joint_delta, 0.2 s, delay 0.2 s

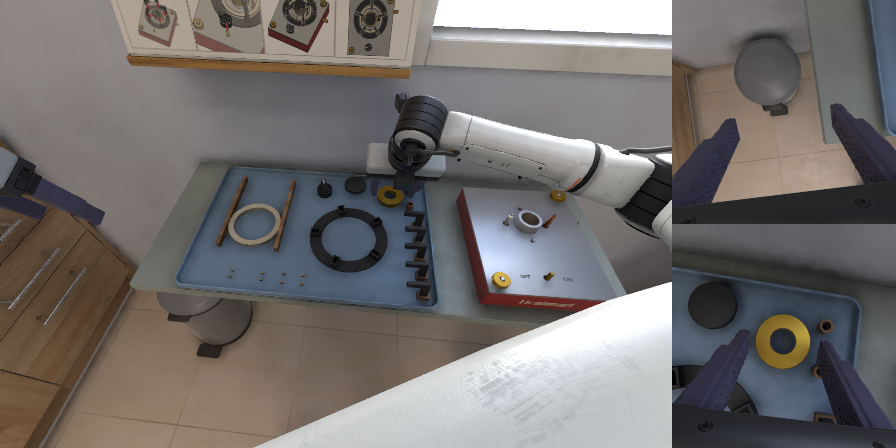R joints 56 51 -64 106 -135 87 -106, 534 -302 47, 38 -18 -91, -42 -91 0, 69. L joints 96 51 -97 85 -89 70 -172, 590 286 144, 28 -13 -95, -44 -90 0, 93. Torso joints 336. Base. Head -20 52. Camera 141 -26 518, 58 -21 -79, -34 -94 0

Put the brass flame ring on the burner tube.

R488492491474486474494498 B500500500 E500500
